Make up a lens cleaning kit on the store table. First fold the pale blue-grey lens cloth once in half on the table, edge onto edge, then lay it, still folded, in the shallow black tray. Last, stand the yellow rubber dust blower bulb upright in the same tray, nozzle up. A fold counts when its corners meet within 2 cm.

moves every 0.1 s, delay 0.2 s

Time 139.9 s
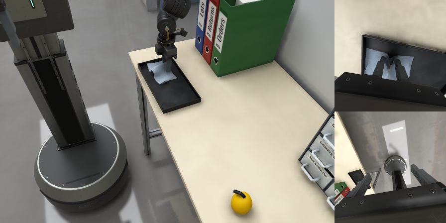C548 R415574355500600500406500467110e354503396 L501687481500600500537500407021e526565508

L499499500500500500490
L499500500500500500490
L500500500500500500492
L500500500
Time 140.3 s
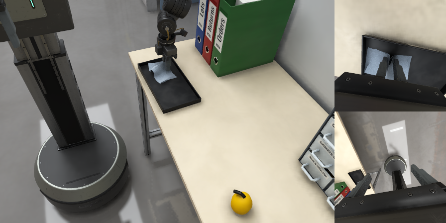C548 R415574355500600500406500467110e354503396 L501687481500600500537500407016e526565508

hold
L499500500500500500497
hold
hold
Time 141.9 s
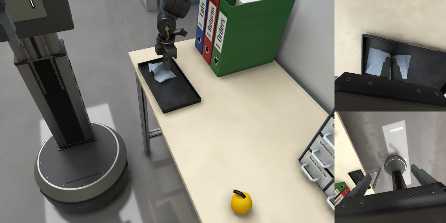C548 R415574355500600500406500467110e354503396 L501687481500600500537500407006e526565508

L508499486
L506500490
hold
hold
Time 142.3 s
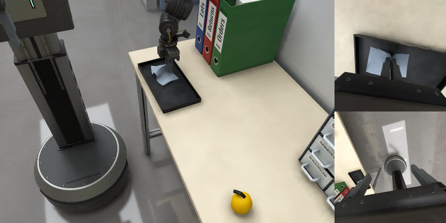C548 R415574355500600500406500467110e354503396 L504686475500600501536501407005e527567507

hold
L499499500500500500540
L500499500500500500540
L500498500500500500540
L500496500500500500540
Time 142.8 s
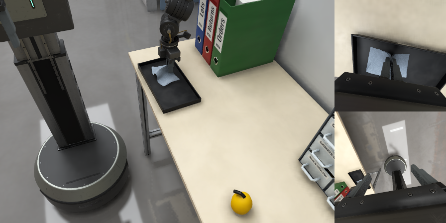C548 R415574355500600500406500467110e354503396 L504686475500600501536501407006e527567507

L499493501500500500540
L500489501500500500540
L500477500500500500540
L500465499499500500532
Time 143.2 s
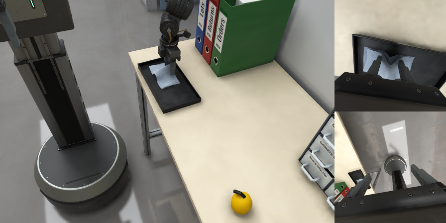C548 R415574355500600500406500467110e354503396 L504685475500600501536501407053e526566507

L502461499
L503466499499499501500
L502480500
hold
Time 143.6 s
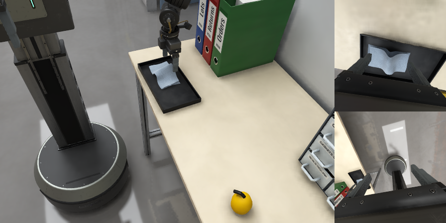C548 R415574355500600500406500467110e354503396 L504674475501600500536500407099e524554508

L500500500500500500500
hold
L500500500
L502498496498502500500
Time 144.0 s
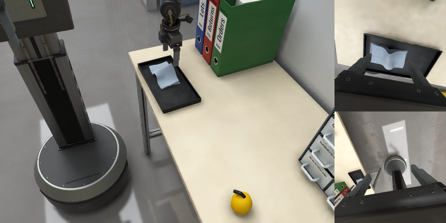C548 R415574355500600500406500467110e354503396 L505669475500600500537500407099e522549508

L505496487493506501500
L508495478489509501500
L510494472485512502500
L510494471484513502500
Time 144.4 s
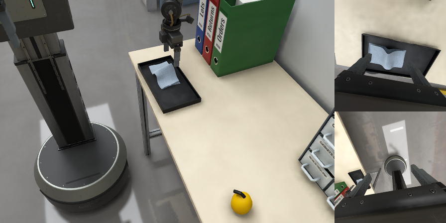C548 R415574355500600500406500467110e354503396 L506668472499600495533495406099e520547510

L511493470484513502500
L511492470484513501500
L511491470484513501500
L510491469483513501500
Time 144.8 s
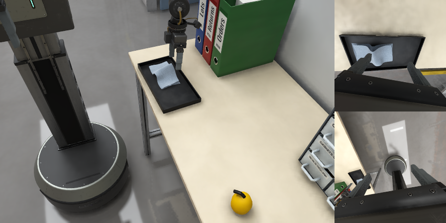C548 R415574355500600500406500467110e354503396 L510666461494597476518477404099e519547514

L510492467483513502500
L510494465485513500500
L512495462487513497500
L513497459489513492500
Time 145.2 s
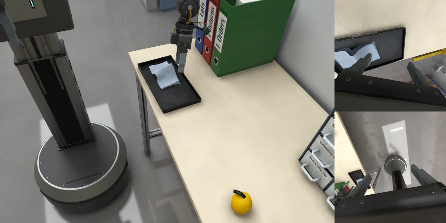C548 R415574355500600500406500467110e354503396 L514663449486590458502458409099e519550516

L515498456491512488500
L515500453493512486500
L517500450493512484500
L517501449493512484500
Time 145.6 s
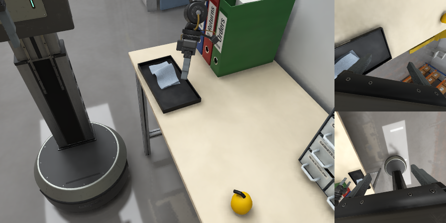C548 R415574355500600500406500467110e354503396 L518662436486585449485447416099e522556514

L517501448493511484500
L516501448493511484500
L516501448493511484500
L516501447494511484500
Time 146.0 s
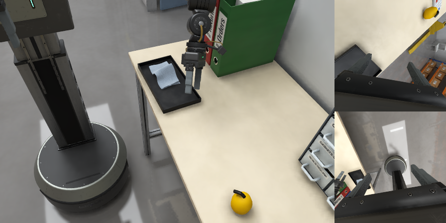C548 R415574355500600500406500467110e354503396 L525662414495581442459445427099e527574507

L516501445494511484500
L516502443497510483500
L516504443500508482500e501547454
L516505441503505481500e499542444
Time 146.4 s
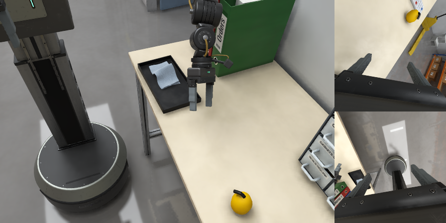C548 R415574355500600500406500467110e354503396 L530663394502576435438450439099e529593496

L515506440504504481500
L515506440505504482500
L515505440505504482500
L516505442504504482500
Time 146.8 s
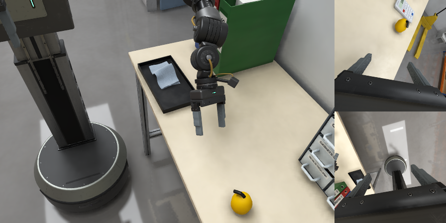C548 R415574355500600500406500467110e354503396 L536665372515576437424468444099e527607474

L515505444504504482500
L514505450504503484500
L511503458503502486500
L508502472502501490500
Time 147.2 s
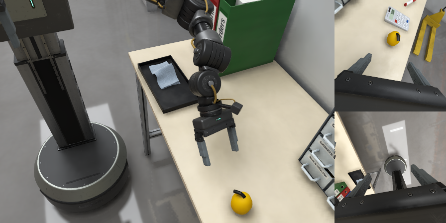C548 R415574355500600500406500467110e354503396 L541667350528575440416490448099e522613452

L504501487
hold
L501499501
hold
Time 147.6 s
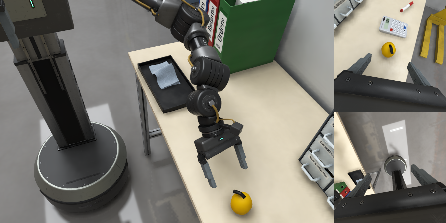C548 R415574355500600500406500467110e354503396 L544668340535573441414500449099e519613445

L502502498
L509512490499500500500
L517524480
L523533472
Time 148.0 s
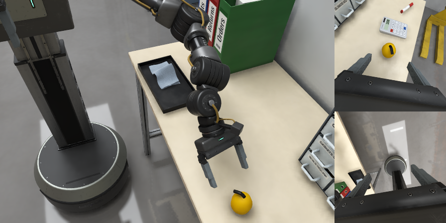C548 R415574355500600500406500467110e354503396 L544668340535573441414500449099e519613445

L523536468
L519531473
L513524479
L509516486
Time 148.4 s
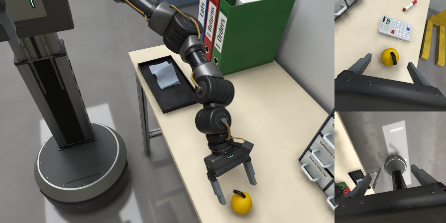C548 R415574355500600500406500467110e354503396 L551679331535573441414499449099e511616432

hold
hold
hold
L501501501
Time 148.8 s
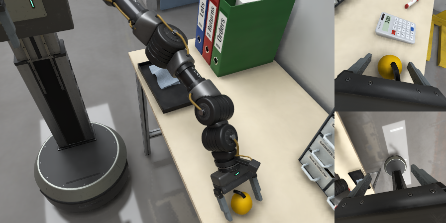C548 R415574355500600500406500467110e354503396 L555686324535572440414500449099e499614416

hold
hold
L499499499
hold
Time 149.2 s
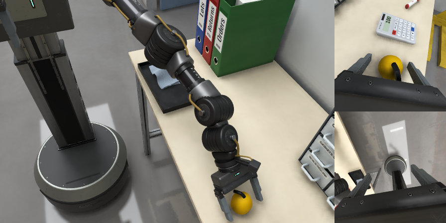C548 R415574355500600500406500467110e354503396 L555686325535572440414500449099e499614416

L500500500500500500460
L500500501500500500460
L500500500500500500460
L500500500500500500460
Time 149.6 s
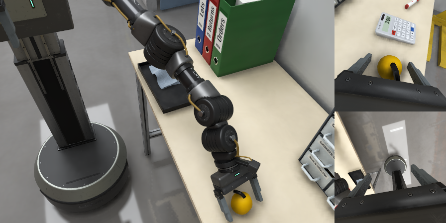C548 R415574355500600500406500467110e354503396 L555686325535572440414500449099e499614416

L500500500500500500464
L499499500
hold
hold
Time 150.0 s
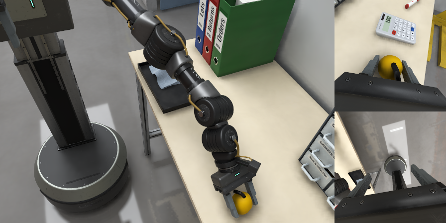C548 R415574355500600500406500467110e354503396 L555686325535572440414500449057e499614416

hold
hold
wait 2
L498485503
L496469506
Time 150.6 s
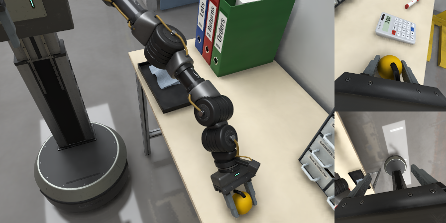C548 R415574355500600500406500467110e354503396 L555686325535572441414500449057e499614416

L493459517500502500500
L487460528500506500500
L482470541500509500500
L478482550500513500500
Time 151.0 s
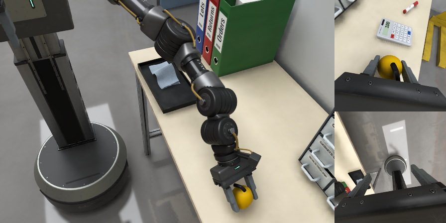C548 R415574355500600500406500467110e354503396 L553676328535572440414500450057e512613432

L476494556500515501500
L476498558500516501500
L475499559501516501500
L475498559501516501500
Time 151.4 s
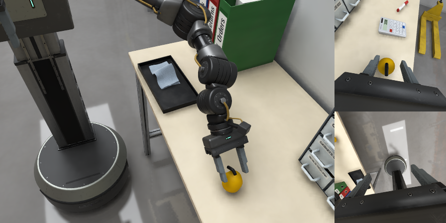C548 R415574355500600500406500467110e354503396 L547669344527572436408501462058e522612451

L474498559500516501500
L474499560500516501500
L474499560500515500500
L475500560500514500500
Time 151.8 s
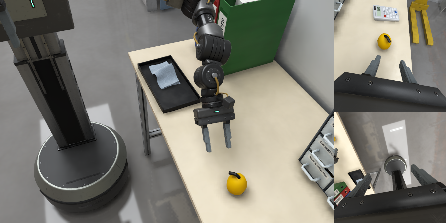C548 R415574355500600500406500467110e354503396 L538668366514572432402500480046e528606475

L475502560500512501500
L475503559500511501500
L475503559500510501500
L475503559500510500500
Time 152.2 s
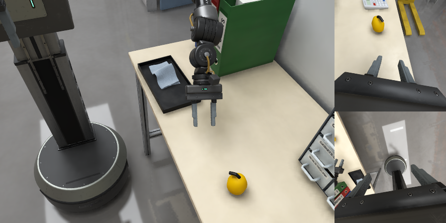C548 R415574355500600500406500467110e354503396 L529669391501572431400500499045e529591498

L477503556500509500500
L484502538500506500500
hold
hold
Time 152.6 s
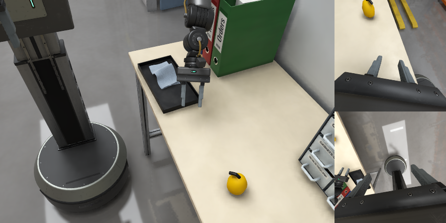C548 R415574355500600500406500467110e354503396 L520670413493573432401501511045e527576508

hold
L507499484501495500540
L514499469501491500540
L520498454502486500540
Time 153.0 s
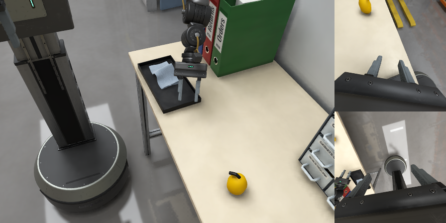C548 R415574355500600500406500467110e354503396 L519670414492572432401500512045e527577508

L523499449503485501540
L525498445503483501535
L525499445503483500500
L524498446502483500500
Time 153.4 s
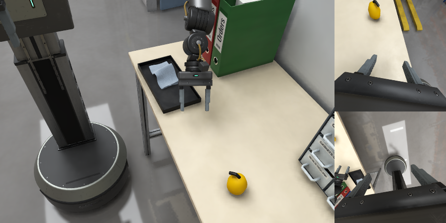C548 R415574356500600500406500467110e354503396 L525670400501574433400500497079e529587502

L524498447502484500500
L524498447503484500500
L524499447503484500500
L523498448503484500500
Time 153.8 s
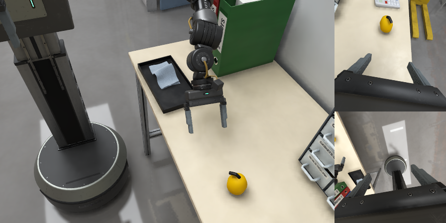C548 R415574355500600500406500467110e354503396 L535669380515576436403499476100e529602485

L522498452503485500500
L518498459502487500500
L514499469501490500500
L509499482501493499500
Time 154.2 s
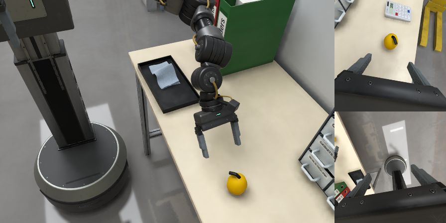C548 R415574355500600500406500467110e354503396 L544669358527579445410499455100e524611457

L504499493
hold
hold
hold
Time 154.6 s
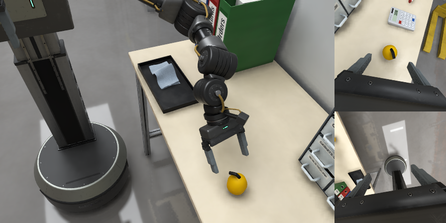C548 R415574355500600500406500467110e354503396 L547668351532579448414500448100e522611451

L505514492
L510528484499501501500
L513539478
L515538476
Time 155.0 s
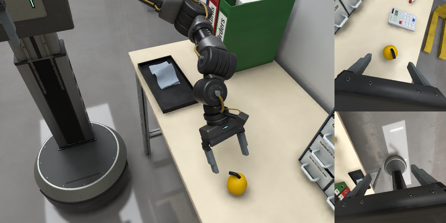C548 R415574356500600500406500467110e354503396 L547669351532579448414500448100e521612450

L513534478
L511526482
L506515490
L503506496
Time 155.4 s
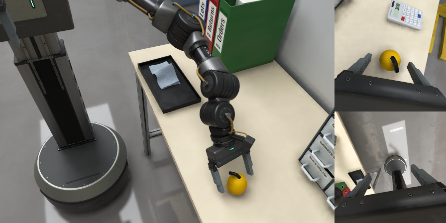C548 R415574355500600500406500467110e354503396 L553685341530579447414499449100e513617436

hold
hold
hold
L500500500500500500460
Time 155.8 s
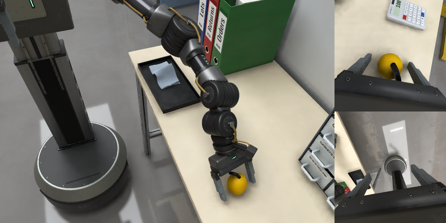C548 R415574355500600500406500467110e354503396 L554688340531579447414499449100e512617434

L500500500500500500460
L500499500500500500460
L499499500500500500460
L499499500500500500466
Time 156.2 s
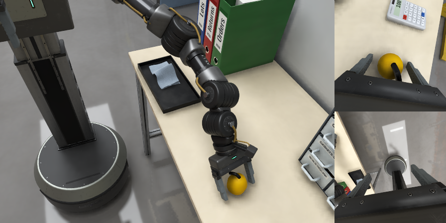C548 R415574355500600500406500467110e354503396 L554688340531579447414499449086e512617434

L500500500
hold
hold
hold
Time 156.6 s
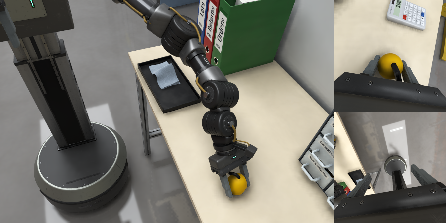C548 R415574355500600500406500467110e354503396 L554687340531579447414499449057e512617434

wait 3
L498483503501500499500
L495468508
L489461522500504499500
L482470537500509500500
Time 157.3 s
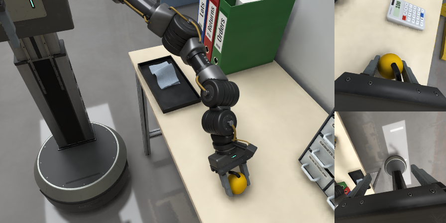C548 R415574355500600500406500467110e354503396 L553682341532579447414500449057e514615437

L478483549500514500500
L476493554501516501500
L474500556501516501500
L473501556501517501500
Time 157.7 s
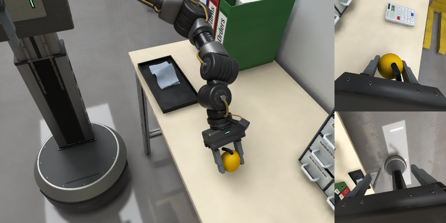C548 R415574356500600500406500467110e354503396 L546674356524579443408501462057e523612458

L472501556500517501500
L473499557500517501500
L473500558500516501500
L473500557500516501500
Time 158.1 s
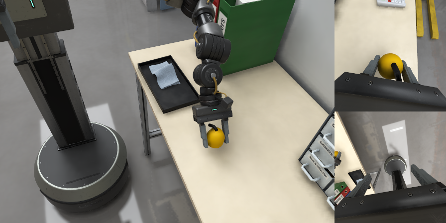C548 R415574355500600500406500467110e354503396 L538675375513579440402501479057e527608474

L473501557500514501500
L473500557500513500500
L473500557500511500500
L474500556500511500500
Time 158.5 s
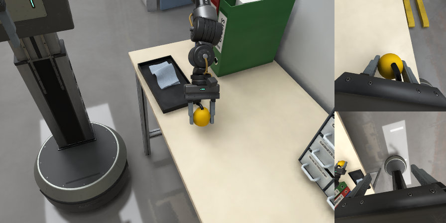C548 R415574355500600500406500467110e354503396 L527675399501579439400501500057e529592498

L473501557500511501500
L474501556500511501500
L475501555500510501500
L477500551500509500500e493469512
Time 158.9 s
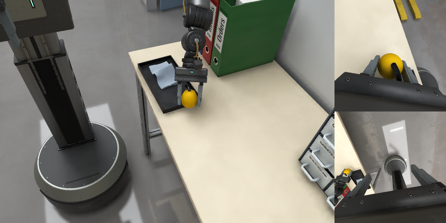C548 R415574355500600500406500467110e354503396 L518675420492579440401501514057e527576507

L480500543500508500500e494476510
L484500534500507500500e495484508
L491500520
hold
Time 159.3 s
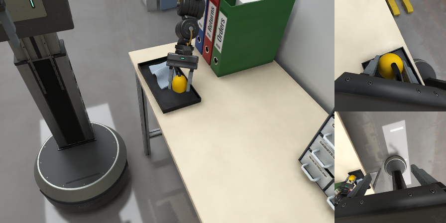C548 R415574355500600500406500467110e354503396 L511675435486579440403501523057e525567511

L499500501
hold
hold
L500507500
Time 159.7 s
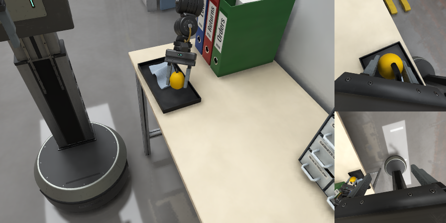C548 R415574355500600500406500467110e354502396 L510675439485579441403501526057e525565512

L500515499
L500521499
L501521499500500500500
L500521500
